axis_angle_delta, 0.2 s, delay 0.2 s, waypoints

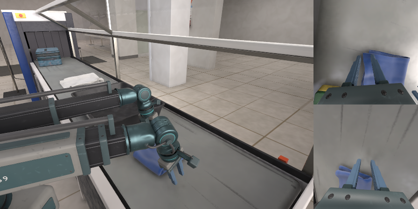R 320 -618 38, 26 -20 -94, -77 55 -33, 30. L 547 -503 30, 7 -21 -98, -40 -90 16, 30. Camera -139 -611 529, 90 13 -42, 13 -99 -1

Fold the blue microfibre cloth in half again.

right position: -0.1 0.0 0.0
left position: 0.0 0.0 -0.5; rotation: 1.00 0.03 -0.09 8.5
